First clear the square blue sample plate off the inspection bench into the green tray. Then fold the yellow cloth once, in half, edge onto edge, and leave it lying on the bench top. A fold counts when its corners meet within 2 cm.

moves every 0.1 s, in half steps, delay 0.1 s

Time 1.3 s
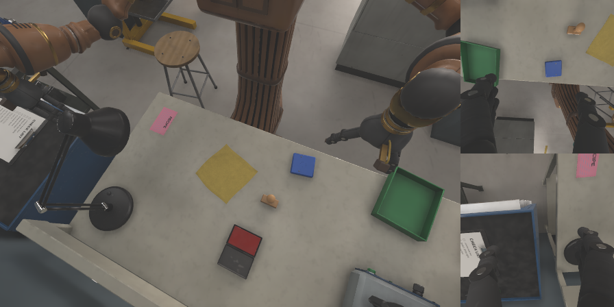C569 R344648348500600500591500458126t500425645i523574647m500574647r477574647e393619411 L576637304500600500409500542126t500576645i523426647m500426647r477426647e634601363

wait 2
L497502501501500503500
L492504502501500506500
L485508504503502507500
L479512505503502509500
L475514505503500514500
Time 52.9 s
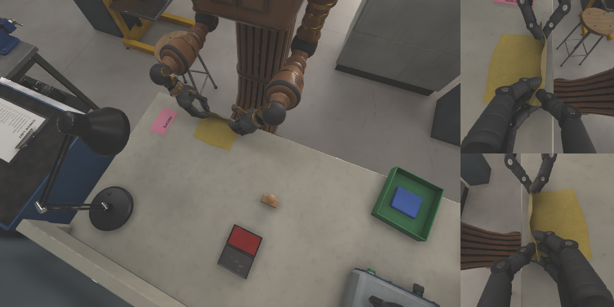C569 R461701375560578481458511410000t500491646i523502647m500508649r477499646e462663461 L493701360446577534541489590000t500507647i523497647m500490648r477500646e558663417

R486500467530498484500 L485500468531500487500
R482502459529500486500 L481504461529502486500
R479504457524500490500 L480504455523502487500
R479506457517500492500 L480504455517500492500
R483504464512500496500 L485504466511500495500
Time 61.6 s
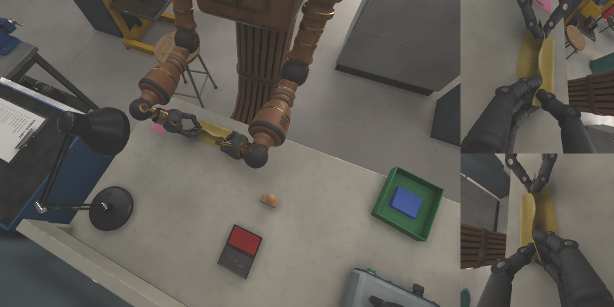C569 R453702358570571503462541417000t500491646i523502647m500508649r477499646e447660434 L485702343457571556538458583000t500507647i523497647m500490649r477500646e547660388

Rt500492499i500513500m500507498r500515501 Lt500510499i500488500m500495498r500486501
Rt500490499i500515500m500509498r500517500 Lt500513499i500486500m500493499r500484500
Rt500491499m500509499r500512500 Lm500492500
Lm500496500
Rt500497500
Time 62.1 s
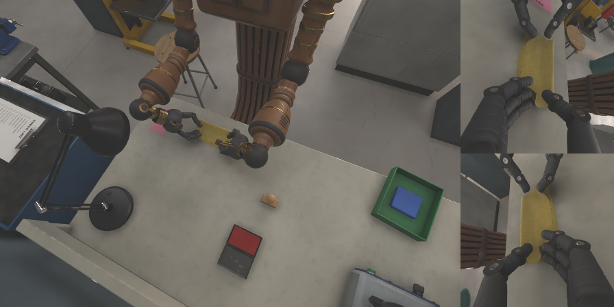C569 R453702358570571503462541417016t500482645i523517647m500517646r477516647e447660434 L485702343457571556538458583017t500518645i523483647m500483647r477484647e547660388

hold
R499500497 L498498496
R497500491 L495498489
R491498482 L491498482497500501500
R486498471499500502500 L487498472
R480492465495500504500 L484492463495500504500
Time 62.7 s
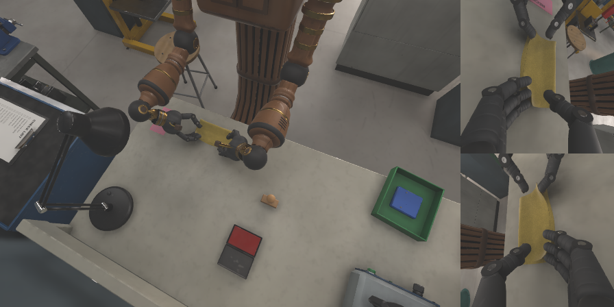C569 R452702356570571503462541417020t500481645i523518647m500518646r477518647e446659432 L484702341457571555538459583020t500520645i523482647m500483647r477482647e546659386

R476480460489500505500 L485482454489500505500
R472468469483500508500 L495468458483500508500
R472454488476500510500 L507454471476500510500
R474446509475502512500 L523446487475500512500
R477448530476502510500 L538448501476500510500
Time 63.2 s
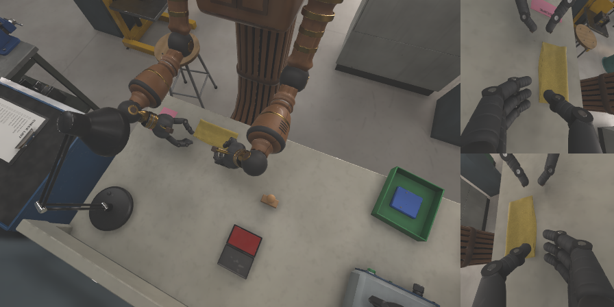C569 R445695347566575494460528413020t500481645i523518647m500518646r477518647e442657429 L482695330452575546540472587020t500520645i523482647m500483647r477482647e546658381

R478452540476500510500 L547452510478500512500
R478456543479498510500 L547454512481500511500
R480460540480500508500 L544460510482500509500
R481464535484500506500 L539466510483500508500
R486470532487500505500 L532470510486500507500
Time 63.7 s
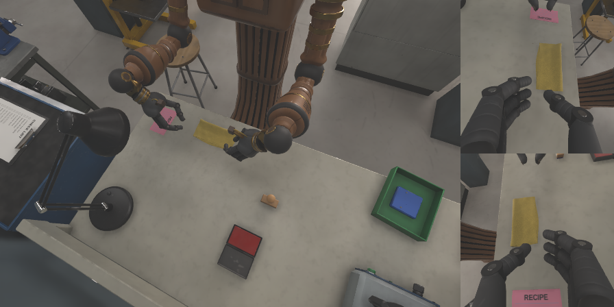C569 R438682356558578476458504410020t500481645i523518647m500518646r477518647e438661446 L494682331445578529541496591020t500520645i523482647m500483647r477482647e562661388

R490478522491500503500 L523478506491500506500
R495488514494498501500 L515488503495500504500
R497494505
hold
L500498500
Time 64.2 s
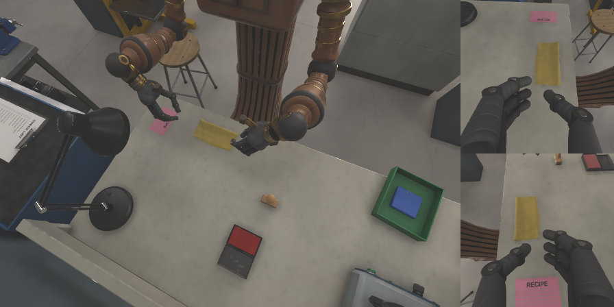C569 R436677362555578470458495409020t500481645i523518647m500518646r477518647e433661454 L500677332441578522541505591020t500520645i523482647m500483647r477482647e572661391

hold
hold
hold
hold
hold
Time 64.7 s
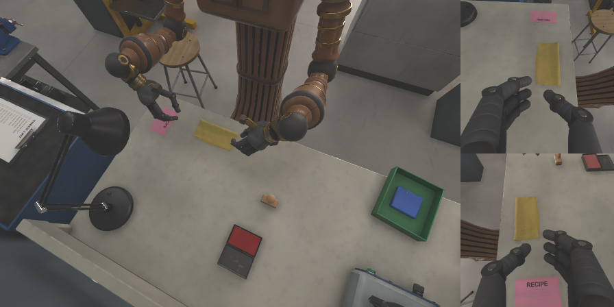C569 R436677362556578470458495409020t500481645i523518647m500518646r477518647e433661454 L500677332441578522541505591020t500520645i523482647m500483647r477482647e572661391

R500500500
hold
hold
hold
hold
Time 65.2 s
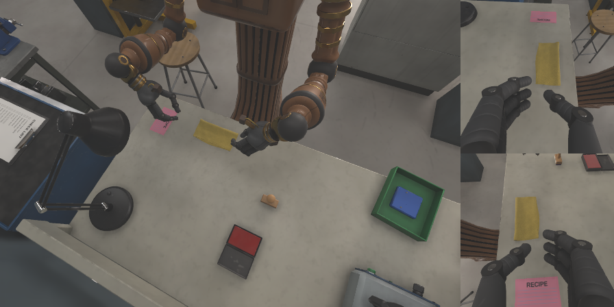C569 R436677362556578470458495409020t500481645i523518647m500518646r477518647e433661454 L499677332441578522541505591020t500520645i523482647m500483647r477482647e572661391

hold
hold
hold
hold
hold
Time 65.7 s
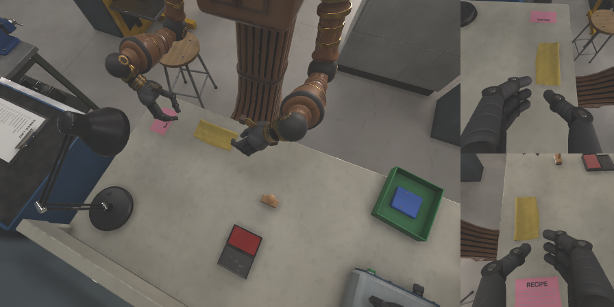C569 R436677362556578470458495409020t500481645i523518647m500518646r477518647e433661454 L500677332441578522541505591020t500520645i523482647m500483647r477482647e572661391

done
